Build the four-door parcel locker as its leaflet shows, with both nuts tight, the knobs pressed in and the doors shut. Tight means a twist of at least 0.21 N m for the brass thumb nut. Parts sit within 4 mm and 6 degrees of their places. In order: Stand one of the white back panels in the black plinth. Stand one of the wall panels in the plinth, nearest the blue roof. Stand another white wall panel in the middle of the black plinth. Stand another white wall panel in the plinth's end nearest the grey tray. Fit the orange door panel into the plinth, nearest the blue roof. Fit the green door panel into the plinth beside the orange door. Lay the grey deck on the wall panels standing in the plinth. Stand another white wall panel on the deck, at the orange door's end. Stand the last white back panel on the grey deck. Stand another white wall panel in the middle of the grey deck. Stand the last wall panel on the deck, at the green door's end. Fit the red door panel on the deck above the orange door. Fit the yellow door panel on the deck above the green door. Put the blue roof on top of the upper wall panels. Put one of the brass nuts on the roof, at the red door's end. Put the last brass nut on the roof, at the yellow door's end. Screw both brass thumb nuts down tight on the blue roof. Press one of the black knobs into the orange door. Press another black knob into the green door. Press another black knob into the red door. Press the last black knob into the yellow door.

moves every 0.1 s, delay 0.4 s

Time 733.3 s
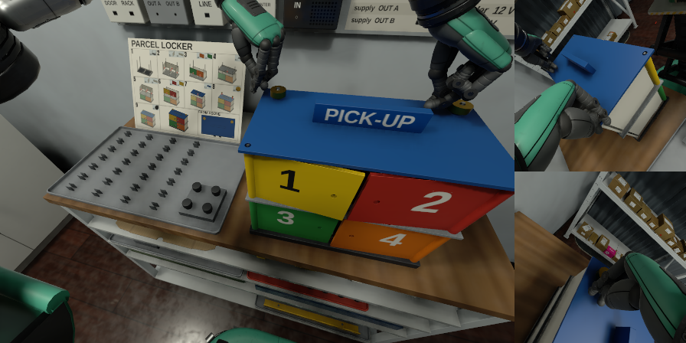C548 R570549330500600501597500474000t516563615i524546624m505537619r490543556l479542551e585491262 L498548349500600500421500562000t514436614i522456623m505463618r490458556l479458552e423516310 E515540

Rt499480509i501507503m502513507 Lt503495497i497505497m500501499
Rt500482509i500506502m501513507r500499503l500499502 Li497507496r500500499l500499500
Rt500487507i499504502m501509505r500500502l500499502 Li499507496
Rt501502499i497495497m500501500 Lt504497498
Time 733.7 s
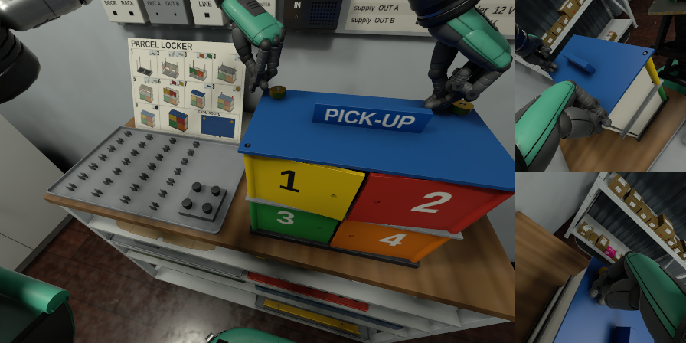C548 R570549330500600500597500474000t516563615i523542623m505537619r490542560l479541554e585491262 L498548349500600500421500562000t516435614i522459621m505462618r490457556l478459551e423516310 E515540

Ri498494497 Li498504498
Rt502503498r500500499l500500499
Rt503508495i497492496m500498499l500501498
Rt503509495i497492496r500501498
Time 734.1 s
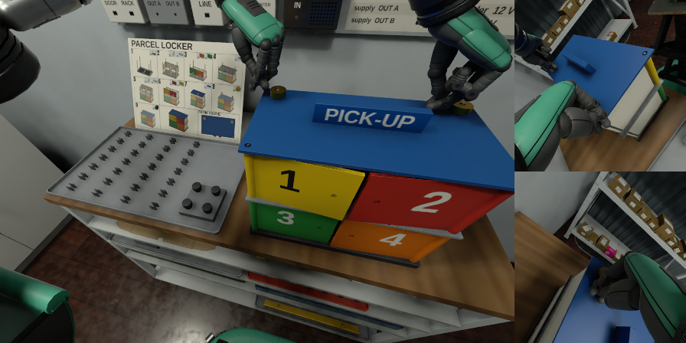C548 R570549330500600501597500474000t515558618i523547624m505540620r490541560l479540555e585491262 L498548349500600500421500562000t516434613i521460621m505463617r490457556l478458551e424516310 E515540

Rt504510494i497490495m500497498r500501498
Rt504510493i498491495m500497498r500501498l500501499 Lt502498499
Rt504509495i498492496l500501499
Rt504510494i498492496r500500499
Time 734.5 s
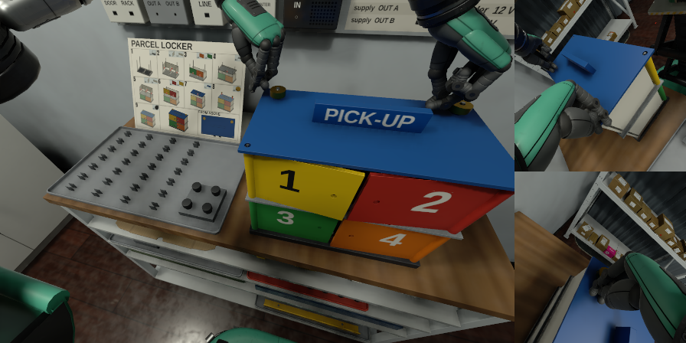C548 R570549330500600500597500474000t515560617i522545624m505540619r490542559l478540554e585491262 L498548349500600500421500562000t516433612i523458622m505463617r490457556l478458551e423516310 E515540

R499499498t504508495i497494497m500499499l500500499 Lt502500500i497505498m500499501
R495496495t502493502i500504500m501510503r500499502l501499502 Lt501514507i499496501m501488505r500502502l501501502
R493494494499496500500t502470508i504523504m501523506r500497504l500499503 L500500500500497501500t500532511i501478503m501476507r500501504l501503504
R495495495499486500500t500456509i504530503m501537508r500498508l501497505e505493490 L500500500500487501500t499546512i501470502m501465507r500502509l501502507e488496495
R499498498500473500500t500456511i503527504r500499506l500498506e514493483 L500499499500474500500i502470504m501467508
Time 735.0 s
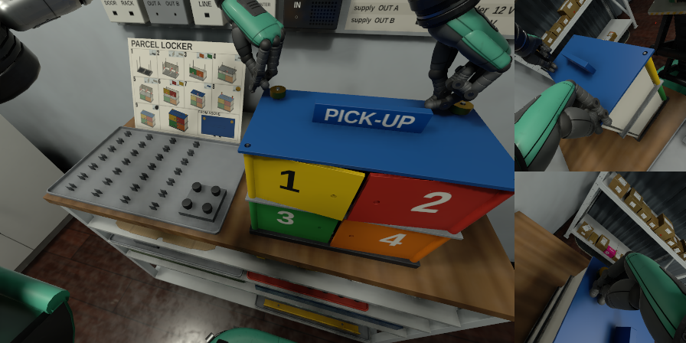C548 R570549330500600500597500474000t514562616i522544623m505538618r490543557l478542552e585491262 L498548349500600500421500562000t516433612i523458622m505463617r490457556l478458551e423516310 E515540

R500499498500460500500t499456512i503524505 L499499499500460500500i502472505r500501505l500501503
R500500499500450500500t500458512i502525506m501530511r500500502l500500502e532500470 L499499499501452500500t498544515m501469512l500500502
R500500499500446500500m501530512l500500501 L500499499501448500500t498545515m501468513r500500501
R500500499500445501500i503525507e539512464 L501499499501447499500m501469513r500500501l500500501e473484477
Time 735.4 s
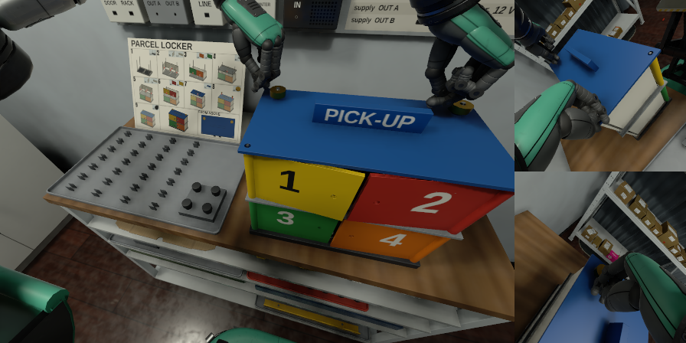C548 R568548328500600500599500487000t515561613i522547620m505542614r490540563l479540556e585489260 L498549349499600499415499552000t516433609i522453619m505460613r490459562l479460557e422515309 E515540

R500500499500446501500m501529512 L501500500501447499500m501468513
R501499499501446501500i502525507 L500499500501448500500m501469513
R501499500501445501500e533529469 L500499499501448500500m501468513e502475488
R501500500500445501500 L500499499501447500500m501469513
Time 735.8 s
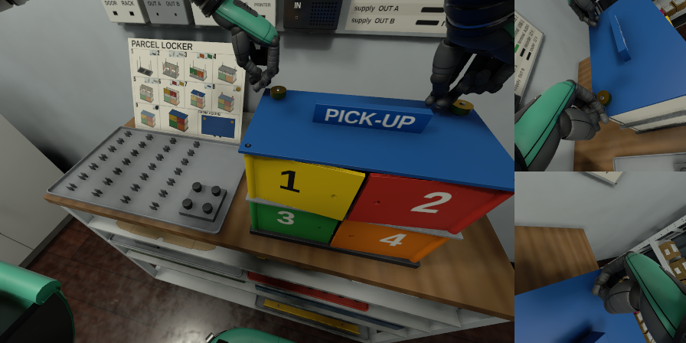C548 R568548328501600499585500553000t515560613i521547618m505545613r490540566l478539559e597489249 L498549349499600499401499488000t516433608i522454618m505460611r490459566l479461559e408513302 E515540

R501500500500445501500 L500499500501447500500m501468513
R501500501500446501500 L500499501501447501500m501469513e533468501
R501499501501446501500 L501500501500447501500m501468514
R501499501500446501500 L500499501501447501500m501469513e548472504
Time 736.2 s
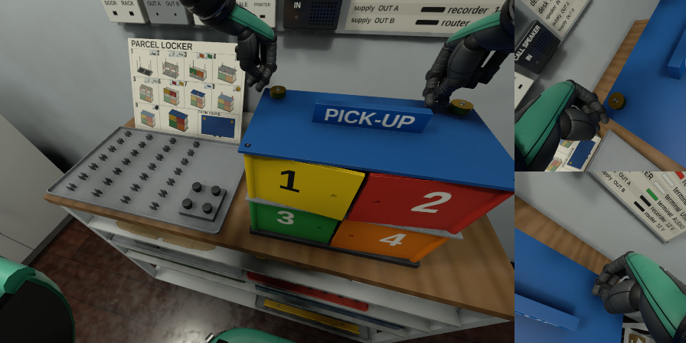C548 R568548328501600499524500597000t515560613i521546618m505545613r490540566l478539560e612499236 L498548349500600499434499425000t516434608i522454618m505460611r490460566l479461560e404504296 E515540

R501501500500445501500 L500500501501447502500m501468514
R500501501499445502500e491510531 L500499501500446502500m501469513e554483505
R499500501499445502500 L500500500500446501500m501468514
R499499501499448501500 L500499500500447501500m501469513
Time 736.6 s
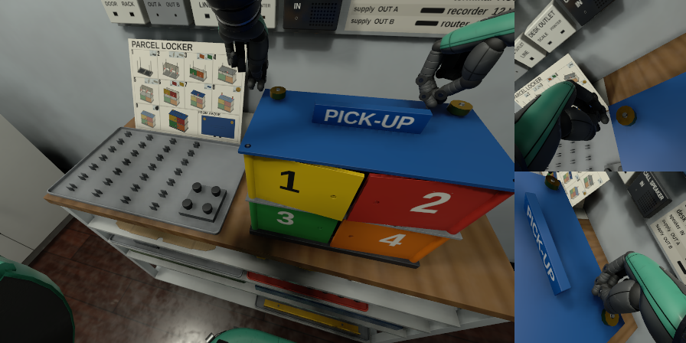C548 R568548328501600500450501587000t515560613i521546618m505545613r490540566l478539560e618509233 L498549349501600499502499400000t516434608i522454618m505460611r490460566l479461560e415493295 E515540

R499500500499456501500e480503536 L499500499500447502500m501468514e548504507
R499500500499468501500 L500500499500450501500m501469513
R499500499499483500500 L500499499500458501500m501468514
L500499499499470501500m501469513
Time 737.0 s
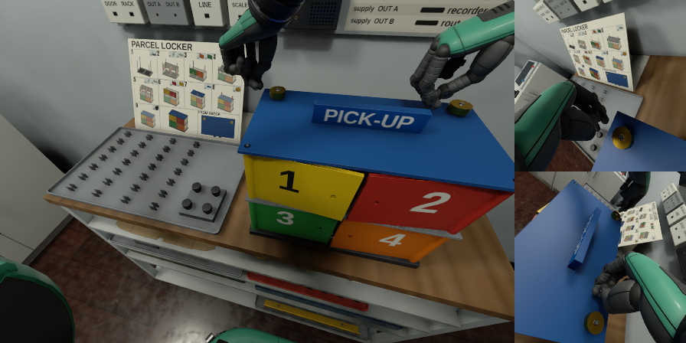C548 R568548328501600501404500528000t515559613i521547618m505545613r490540566l478539560e615514244 L498549349501600500569499428000t516434608i522454618m505460611r490460566l479461560e435486297 E515540

L500499499499484501500m501468514
Lm501469513
Lm501468514
Lm501469513
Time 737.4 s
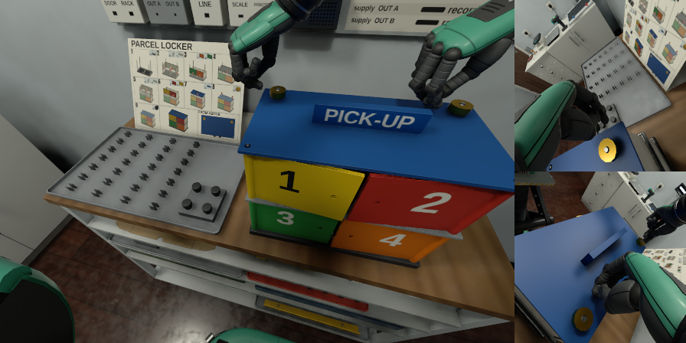C548 R568548328500600500401500490000t515559613i521547618m505545613r490540566l478539560e609515255 L498548349500600500599500484000t516434608i522454618m505460611r490460566l479461560e451489300 E515540

Lm501468514
Lm501469513
Lm501468514
Rt500459511 Lm501469513
Lm501468514
Lm501469513
Lm501468514
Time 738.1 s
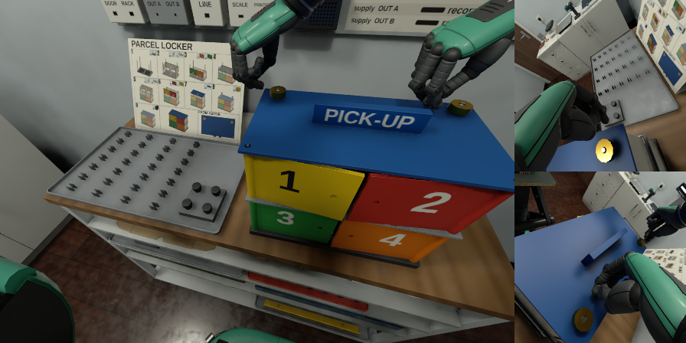C548 R568548328500600500400500490000t515559613i521546618m505545613r490540566l478539560e608515255 L498548349499600500600501492000t516434608i522454618m505460611r490460566l479461560e454491301 E515540

Rt501463511 Lm501469513
Lm501468514
Lm501469513
Lm501468514
Lm501469513
Lm501468514
Lm501469513
Lm501468514
Lm501469513
Lm501468514
Lm501469513
Lm501468514
Lm501469513
Lm501468514
Lm501469513
Lm501468514
Lm501469513
Lm501468514
Lm501469513
Lm501468514
Lm501469513
Lm501468514
Lm501469513
Lm501468514
Lm501469513
Lm501468514
Lm501469513
Lm501468514
Lm501469513
Lm501468514
Lm501469513
Lm501468514
Lm501469513
Lm501468514
Lm501469513
Lm501468514
Lm501469513
Lm501468514
Lm501469513
Lm501468514
Lm501469513
Lm501468514
Lm501469513
Lm501468514
Lm501469513
Lm501468514
Lm501469513
Lm501468514
Lm501469513
Lm501468514
Lm501469513
Lm501468514
Lm501469513
Lm501468514
Lm501469513
Lm501468514
Lm501469513
Lm501468514
Lm501469513
Lm501468514
Lm501469513
Lm501468514
Rt500476512i502515508m501516513 Lt499529516i502486507m501479514
Rt500480512i502513508m501514513 L499499499501500499500t499526516i502489507m501485514
R500499501t500481511i502511507m501513512 L498499500
Rt500483509i502508505m501511510 Lt499524514i502493505m501488511
Rt500484508i502506504m501509508 Li501496504m501490509
Ri502505504m501508508 Li501498502
R500500500500502500500i501503503m501507507 L500500499500502500500t500518509i500499500m501492504r500500499l500500499
R500500500500511500500t500487506i500504502m501510506l501500500 L500500499500511500500t501507504i498505497m500498501r500500497l500500498
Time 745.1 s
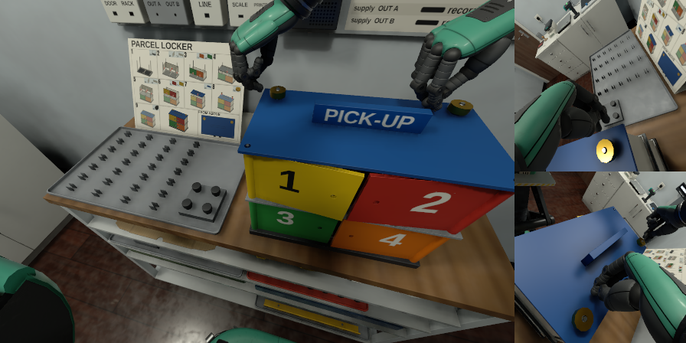C548 R568548328500600500400500490000t515560616i522547621m505544617r490540566l478539560e608515255 L497548349500600500600500492000t516433612i522452622m505459617r490460566l479461560e453490301 E515540

R500499499500524500500t500497502i498498499m501505503r500501498l501500498 L500500500500523500500t502497499i497509495m500503498l501500497e487491494
R500499499500538500500t502508496i497492496m501500500r500500497 L500499500500537500500t502495497i497510495m500504497r500500497
R500499499501549500500t503515491i496488493m500496498r500500497l501500497e520493460 L500499498500547500500r500500497l501499497
R500499499501554500500i496488494r500500497l501500497 L500499499500551500500i497506497r500500497
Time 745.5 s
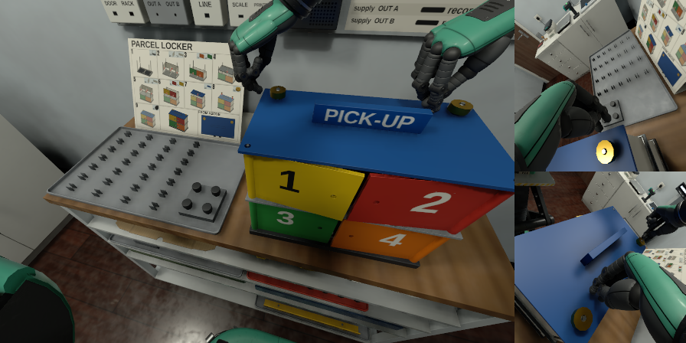C548 R568548329500600500400500491000t516559618i524549624m505543619r490540566l478539560e608515255 L497548349500600500600500491000t516433614i524452624m505459620r490460566l479461560e452490301 E515540

R499498498501555500500t503514491r500500497 L499499500500552499500r500500497l500500498e453498492
R499499499501555500500m500498500r500500497l500500498 L499499500500552499500m500502499r500500497l500500498
R499499500501555500500r500500497l500500498 L499500500501552499500i497506497l500500498
R499500501500555500500l500500498e493477491 L499500500501552500500r500499497l500499498e449517493
